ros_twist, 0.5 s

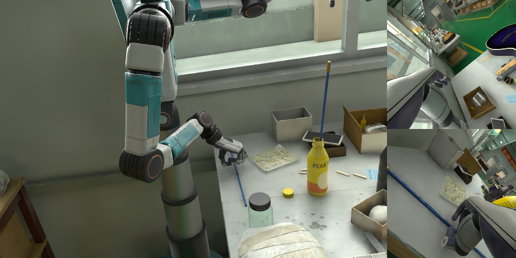R 222 -10 11, 1 -12 -99, 100 2 0, 4, tips 17 31 103, 18 64 104, 6 36 85, -9 31 77, -18 32 69. L 634 32 534, 0 0 -100, -100 0 0, 93, tips 15 10 122, 21 -103 119, 4 -105 123, -13 -106 119, -28 -102 98. Camera 145 -1129 751, -4 89 -45, 99 -2 -14

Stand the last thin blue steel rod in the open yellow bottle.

right_twist: {linear: {x: 0.000, y: 0.001, z: -0.025}, angular: {x: 0.00, y: 0.00, z: 0.00}}
right_gripper: {position: 0.005}
right_thumb: {thumb_x: 0.000, thumb_y: 0.004, thumb_z: 0.001}
right_index: {index_x: 0.001, index_y: 0.000, index_z: 0.000}
right_middle: {middle_x: 0.000, middle_y: -0.001, middle_z: 0.000}
right_ring: {ring_x: 0.000, ring_y: 0.000, ring_z: 0.002}
right_little: {little_x: 0.002, little_y: 0.000, little_z: 0.000}
left_twist: {linear: {x: 0.000, y: 0.000, z: 0.000}, angular: {x: 0.00, y: 0.00, z: 0.00}}
left_gripper: {position: 0.093}
left_thumb: {thumb_x: 0.000, thumb_y: 0.000, thumb_z: 0.000}
left_index: {index_x: 0.000, index_y: 0.000, index_z: 0.000}
left_middle: {middle_x: 0.000, middle_y: 0.000, middle_z: 0.000}
left_ring: {ring_x: 0.000, ring_y: 0.000, ring_z: 0.000}
left_little: {little_x: 0.000, little_y: 0.000, little_z: 0.000}
